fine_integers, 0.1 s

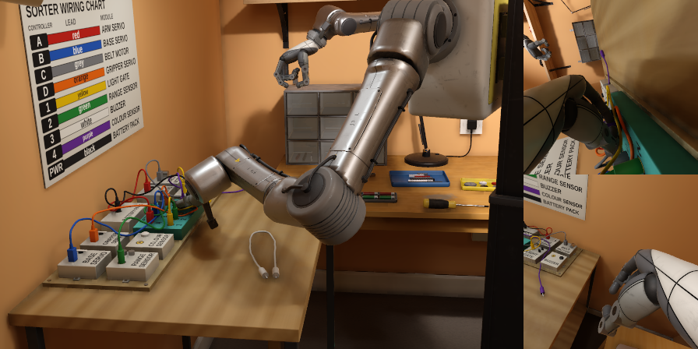R 600 -249 243, -12 32 -94, 94 34 0, 10, tips 17 32 122, 18 69 123, 7 47 80, -11 44 71. L 600 290 51, 88 -6 -48, 5 100 -3, 0, tips 18 -39 121, 19 -59 122, 7 -47 69, -11 -45 61. Base. Camera -345 1419 545, 52 -81 -28, -85 -53 -4
59967,-24855,24290,-16350,-23199,-2896,972,1660,3199,12242,1798,6925,12333,681,4656,7954,-1090,4353,7142,60029,28964,5065,341,20715,-600,0,1776,-3853,12143,1934,-5938,12235,698,-4730,6866,-1103,-4538,6123,0,0,0

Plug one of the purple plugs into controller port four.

60136,-24799,24235,-16358,-23205,-2862,975,1640,3182,12248,1778,6920,12324,676,4659,7966,-1089,4353,7150,60103,29004,3854,336,20845,-615,25,2176,-6854,10642,2535,-3340,10435,695,-4770,6806,-1101,-4542,6108,7,-7,-1
